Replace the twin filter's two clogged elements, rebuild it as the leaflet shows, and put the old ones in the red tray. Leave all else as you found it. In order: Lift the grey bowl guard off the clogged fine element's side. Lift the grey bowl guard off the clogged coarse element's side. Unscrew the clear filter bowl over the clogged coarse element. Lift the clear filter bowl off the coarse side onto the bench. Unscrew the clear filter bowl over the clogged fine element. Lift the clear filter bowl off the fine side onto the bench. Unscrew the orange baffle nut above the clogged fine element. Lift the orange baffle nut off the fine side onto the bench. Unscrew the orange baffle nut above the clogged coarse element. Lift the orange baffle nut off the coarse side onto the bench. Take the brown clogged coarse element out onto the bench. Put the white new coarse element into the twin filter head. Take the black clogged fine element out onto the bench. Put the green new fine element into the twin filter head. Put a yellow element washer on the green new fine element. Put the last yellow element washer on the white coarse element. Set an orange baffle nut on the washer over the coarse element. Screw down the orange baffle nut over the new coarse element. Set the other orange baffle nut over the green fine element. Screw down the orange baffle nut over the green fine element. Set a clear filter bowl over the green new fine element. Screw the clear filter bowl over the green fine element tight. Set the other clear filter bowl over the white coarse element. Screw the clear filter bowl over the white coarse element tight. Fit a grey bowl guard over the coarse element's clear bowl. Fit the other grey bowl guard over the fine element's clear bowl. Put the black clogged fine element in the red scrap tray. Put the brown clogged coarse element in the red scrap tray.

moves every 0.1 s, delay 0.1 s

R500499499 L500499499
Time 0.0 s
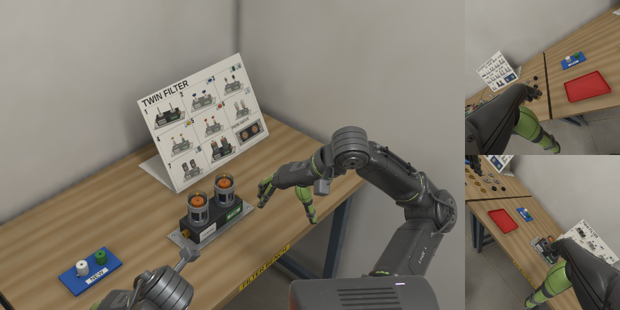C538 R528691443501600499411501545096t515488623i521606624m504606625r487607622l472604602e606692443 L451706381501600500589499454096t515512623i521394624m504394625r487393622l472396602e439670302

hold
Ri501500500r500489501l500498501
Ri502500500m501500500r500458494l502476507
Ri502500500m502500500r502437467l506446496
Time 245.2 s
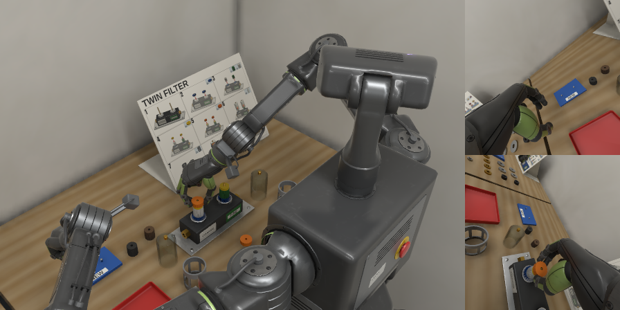C538 R478730490500600500400500499025t515527624i524567625m506567624r490540562l479540556e560643524 L420710425500600500571500430035t515478624i524428625m507428626r490460566l479461560e442663331

R501499500500544500500r500500497l500500498
R500499500500551500500r500500497l500500498
R500499500500553500500
R501500500500555500500t503520494r500501498l500501498e458508478
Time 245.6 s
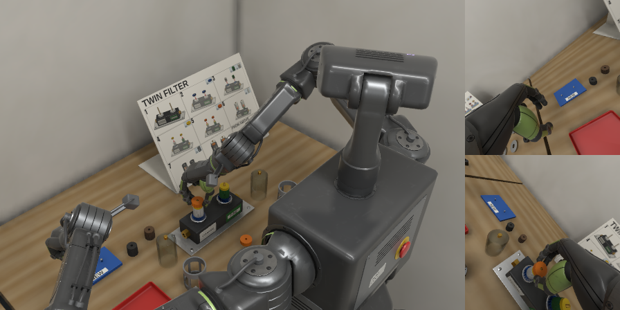C538 R478730490500600499425500566025t514526624i525566625m506566625r490540559l479540553e550649521 L420710425500600500571500430035t515478624i524428625m507428626r490460566l479461560e442663331

R501500500500555500500
R500499500500554499500
R500500500500554499500r499501499l500501499
R500500500500554499500
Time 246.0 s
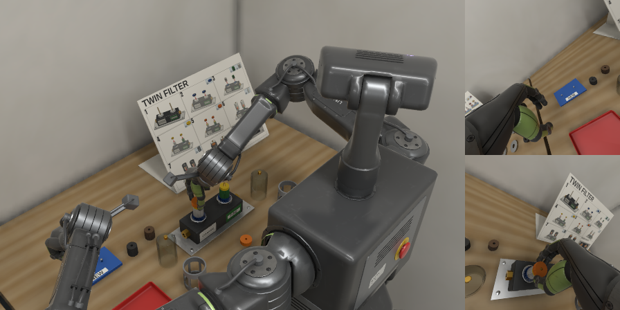C538 R477730490500600499485501599025t514526624i524566625m506566625r490541557l479541552e534654511 L420710425500600500571500430035t515478624i524428625m507428626r490460566l479461560e442663331

R501500500500555499500e472511474
R501500500500554500500r500502499e476503475
R500500500500554500500
R500499501500554500500e490530487
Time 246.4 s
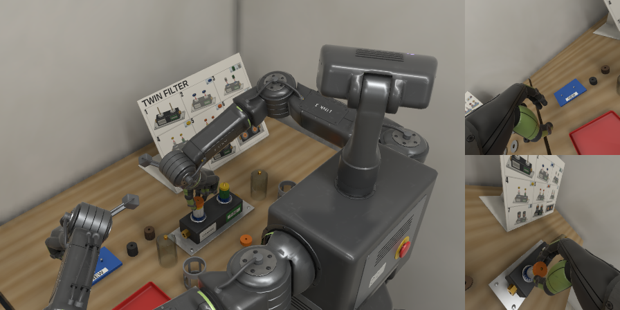C538 R477730490500600500560500580025t514527624i525566625m506566625r490543556l478542551e525658502 L419710425500600500571500430035t515478624i524428625m507428626r490460566l479461560e442663331

R501500501499554500500
R501500501499554500500e495518492
R501500501500554500500
R501500501500555501500
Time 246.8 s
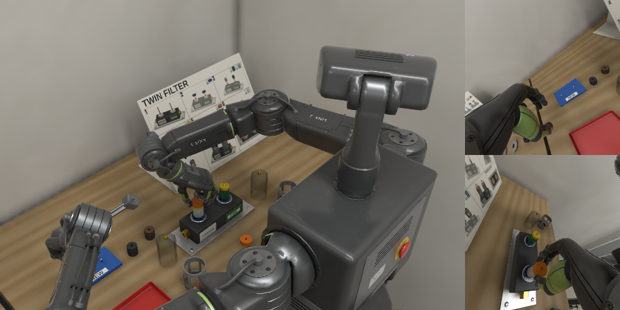C538 R477730490501600500600499503025t514527624i525566625m506567625r490543556l478542551e523667500 L420710425500600500571500430035t515478624i524428625m507428626r490460566l479461560e442663331

R501500501500554501500e508503509
R501500501500554501500
R501500501500554501500
R501500500499555501500e530504530
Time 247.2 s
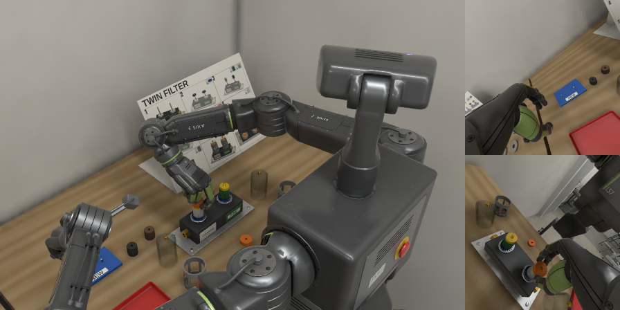C538 R477730490501600501579500439025t514527624i525566625m506567625r490543556l478542551e529669507 L420710425500600500571500430035t515478624i524428625m507428626r490460566l479461560e442662331

R501500500499555501500t505519494i497490497
R501500501500555501500
R501500500500555501500e548506531
R500500501500556502500
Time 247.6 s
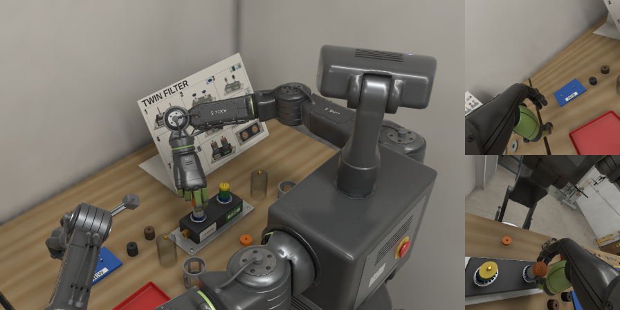C538 R478730490501600501502501400025t512526624i524566625m506567625r490543556l478542551e546670520 L420710425500600500571500430035t515478624i524428625m507428626r490460566l479461560e442663331

R500499501499549502500t507521494
R500499500499529501500
Rt509520495m500489496
hold
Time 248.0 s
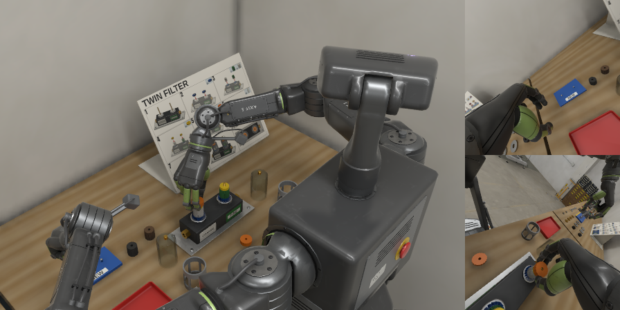C538 R478730490501600500459501409024t511527623i524565625m506567625r490543556l478542551e557670525 L420709425500600500571500430035t515478624i524428625m507428626r490460566l479461560e442663331

Rt511520495
R500499501t507513497i499494499m499493498
R500499501500499501500t501503500i500499500m500498500
R500499501500496501500t500499500i500501500m500502500
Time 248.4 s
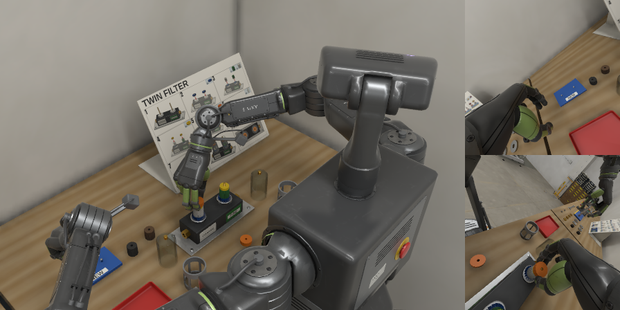C538 R478730490501600500459500409025t511526624i525566625m506567626r490543556l478542551e558670525 L420710425500600500571500430035t515478624i524428625m507428626r490460566l479461560e442663331

R500499501500490501500t500497500i499503500m500504500
R501499501500481501500t501494500i499506500m500507500r500499501l500500501
R501500500500467501500t502493500i499508500m500506500r500497503l501498503
R501500499500455500500t503496500r500498506l501497504
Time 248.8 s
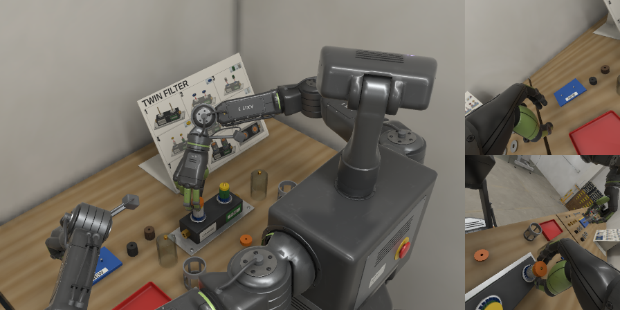C538 R477730491500600500479500402035t511522624i524571625m507573626r490542557l478542552e551671522 L420710425500600500571500430035t515478624i524428625m507428626r490460566l479461560e442663331

R501499499500449500500t503498500i500503500r500500505l501498506
R501498499500448500500r500500503
R502499499501449500500i500499500r500500502l500500503
R503499500501449500500r500500502l500500502
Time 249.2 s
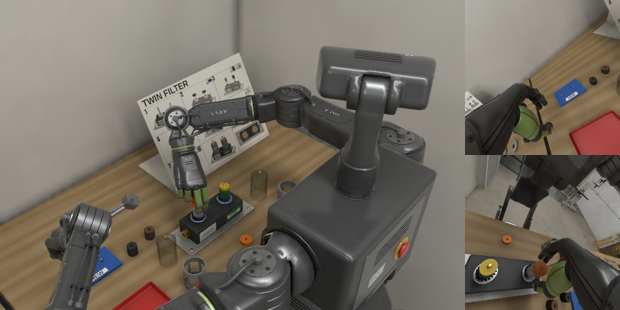C538 R477730490499600500558500419042t514519624i524575625m507575626r490541563l479539558e533671510 L419710425500600500571500430035t515478624i524428625m507428626r490460566l479461560e442663331

R503498500501449500500r500500502
R502498500501449500500r500500502e475487475
R502499500501448500500
R502499501501449500500r500499501
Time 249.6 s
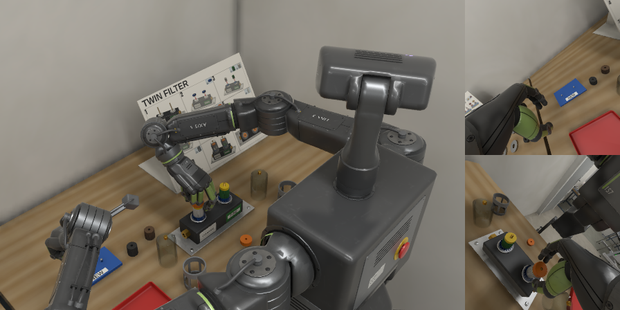C538 R477730490499600500598501481041t514519624i524575625m507575626r490541565l479539559e524666501 L420709425500600500571500430035t515478624i524428625m507428626r490460566l479461560e442663331

R502499500501449499500e495496494
R502499500501449500500e500501501
R502499500500449500500
R501498500500450500500
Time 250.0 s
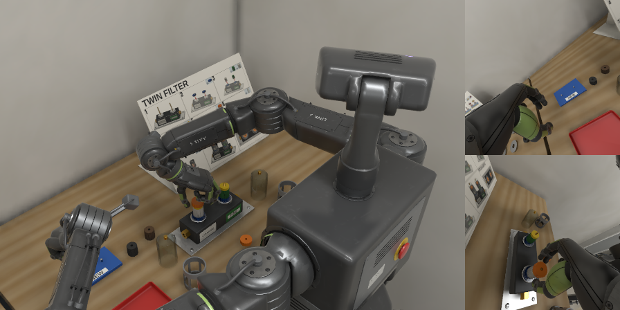C538 R478730490500600500589500546041t514519624i524575625m507575626r490540566l479539559e525664502 L420710425500600500571500430035t515478624i524428625m507428626r490460566l479461560e442663331

R501499500500450500500
R502499500500449500500
R502499500500449500500
R502499500500449500500
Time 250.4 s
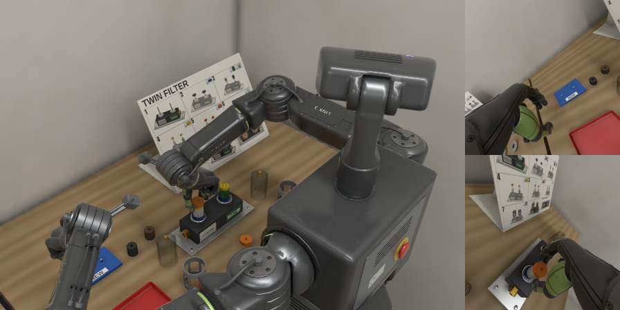C538 R478730490500600500525500597041t514519624i524575625m507575626r490540566l479539559e530656508 L420710425500600500571500430035t515478624i524428625m507428626r490460566l479461560e442663331

R501499500500450501500
R502498500500456501500
R502498500500475500500
R501499500500492500500
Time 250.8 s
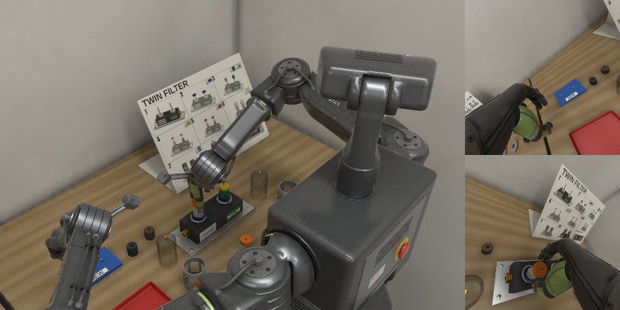C538 R478730491500600500466500594041t514519624i524575625m507575626r490540566l479539559e539651515 L420709426500600500571500430035t515478624i524428625m507428626r490460566l479461560e442663331

hold
hold
R502493500t501491500i500509500m500508500
R505486500i500510500m500509500
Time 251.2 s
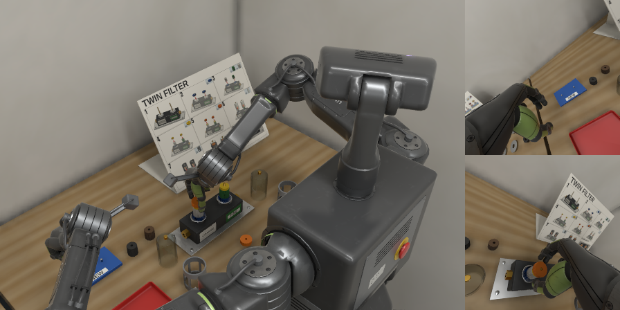C538 R478729490500600500465500594045t515517624i524577625m507577626r490540566l479539559e539651515 L419710425500600500571500430035t515478624i524428625m507428626r490460566l479461560e442663331

R516481497
R530481492500501500500
R542491488500502500500
R549506487
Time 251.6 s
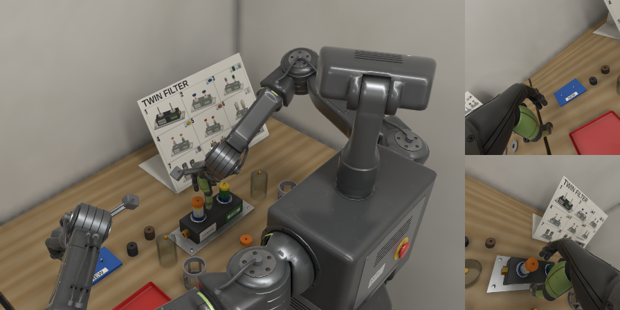C538 R488723487500600500466500594059t515510624i524584625m507584626r490540566l479539559e545646518 L420710425500600500571500430035t515478624i524428625m507428626r490460566l479461560e442663331

R548522488500502500500
R542533489
R533543492500502499500
R525547494500502499500
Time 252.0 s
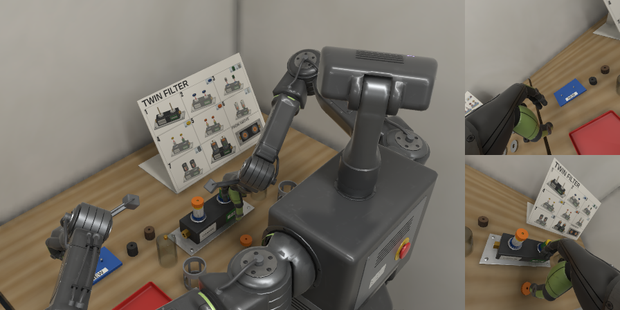C538 R505733483499600500468500595060t515510624i524584625m507584626r490540566l479539559e546655520 L420710425500600500571500430035t515478624i524428625m507428626r490460566l479461560e442663331

R516544496
R509536498500501500500
R504520499
R502506500
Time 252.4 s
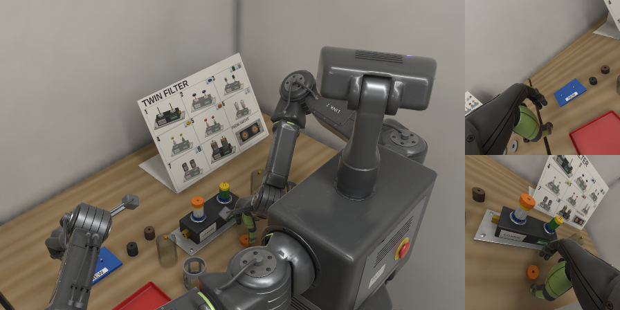C538 R510751481500600500470500595060t515510624i524584625m507584626r490540566l479539559e544667519 L420710425500600500571500430035t515478624i524428625m507428626r490460566l479461560e442663331

R501500500
hold
R501500500t500508500i500494500m500494500
R501503500t500514500i500488500m500488500
R501507500i500488500m500488500
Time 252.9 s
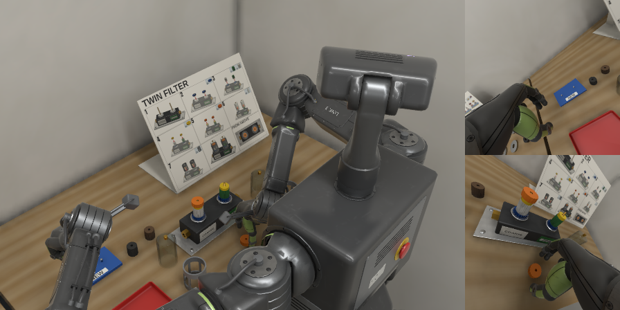C538 R510752481500600500470500595047t515517624i524578625m507578626r490540566l479539559e544667519 L420710425500600500571500430035t515478624i524428625m507428626r490460566l479461560e442663331

R501509500t500510500i500488500m500488500
R500509501t500503500i500495500m500494500
R501506500t500501500i500495500m500496500
R502504500t500499500i500499500
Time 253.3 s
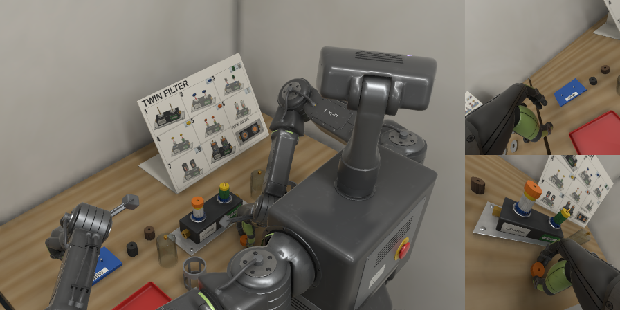C538 R510756482500600500470500595029t515524624i524568625m507568626r490540566l479539559e543670518 L420710425500600500571500430035t515478624i524428625m507428626r490460566l479461560e442663331

Rt500505499i500497499m500496499r500500499l500500499
Rt500511498i499495499m499495498r500500497l500500497
Rt501514497i499494499m499494498l501500497
Rr500500497
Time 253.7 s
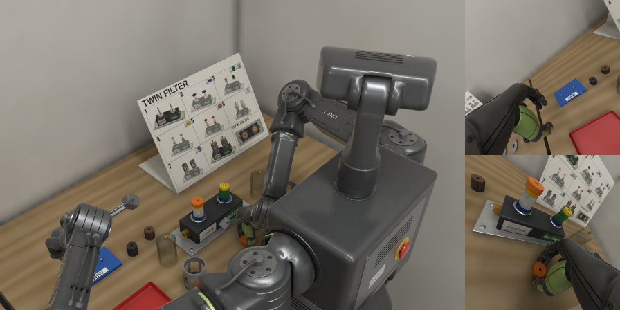C538 R510756482500600500470500595027t515525624i524566625m506566625r490540564l479539557e543670518 L420710425500600500571500430035t515478624i524428625m507428626r490460566l479461560e442663331

Rt501514497i499493498m500492498r500500497l501501498
Rl501501498
Rr500500497l500500498
Rt501513497m500494498l500500498
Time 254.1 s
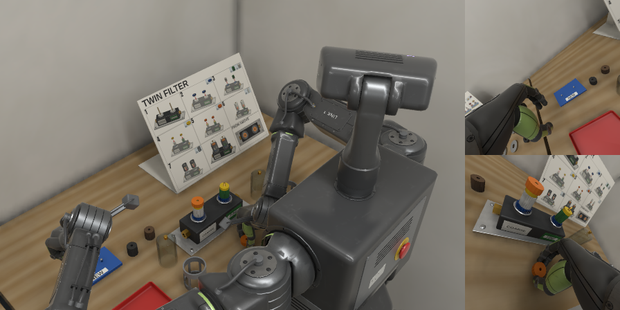C538 R510756482500600500470500595026t515525624i523566625m506566626r490540560l479540554e543670518 L420710425500600500571500430035t515478624i524428625m507428626r490460566l479461560e442663331

R501499500t501511498i500495499r500501497l500500498
R501496500t501510498m500495498l500501498
R501490500500499500500
R500481501500493500500t500509498i499496499m500496498r499501499l500501499
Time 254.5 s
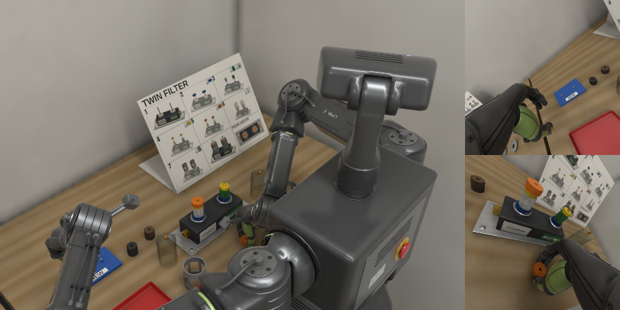C538 R510755482500600500470500595026t515525624i524566625m506566626r490541557l479540552e543669518 L420710425500600500571500430035t515478624i524428625m507428626r490460566l479461560e442663331

R499473503500486500500l500501499
R498469506500483500500t501508498m500496499r500501499
R497469507500483500500t501509498r500502499
R496469509500483501500t501510498m500495499
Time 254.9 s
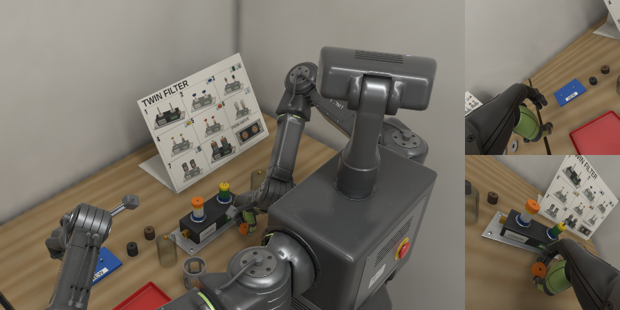C538 R509743484501600500449500586026t515525624i524566625m506566626r490542556l478541551e549656522 L420710425500600500571500430035t515478624i524428625m507428626r490460566l479461560e442663331

R496469510500483501500t501511498i499495499
R495470511500483500500m500495498e529466506
R494471512500483500500t501510498e531469505
R493473514500483500500e539482509
